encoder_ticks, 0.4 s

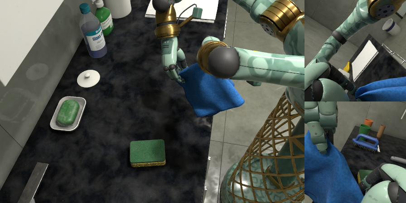R joints 153 82 36 106 -49 -67 -6, 340 -236 144, -30 38 -87, 85 53 -6, 0, tips 13 30 103, 14 49 104, 6 36 56. L joints 131 -18 52 51 -158 67 89, 316 -188 222, 0 -29 -96, 58 78 -24, 0, tips 11 -34 104, 13 -49 106, 6 -38 53. Torso joints 705. Camera 641 166 724, -26 -53 -81, -85 53 -7
3788,2980,2455,3249,1491,1282,1980,0,13,30,103,14,49,104,6,36,56,3539,1838,2645,2627,251,2811,3064,0,11,-34,104,13,-49,106,6,-38,53,705

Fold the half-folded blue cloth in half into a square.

3794,3005,2455,3270,1473,1297,1991,2,13,29,104,14,50,104,6,37,57,3538,1839,2644,2626,251,2812,3064,0,14,-44,101,15,-39,102,6,-37,53,705
